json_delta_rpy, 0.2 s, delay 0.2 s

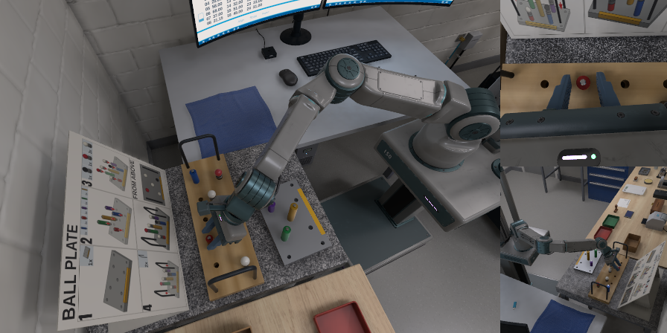R 815 -20 953, 58 -2 -81, -3 -100 0, 36. Camera 793 221 1643, -20 -49 -85, -92 40 -2

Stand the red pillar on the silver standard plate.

{"arm": {"position": {"x": -0.2, "y": 0.7, "z": 0.3}, "grip": 0.00}}
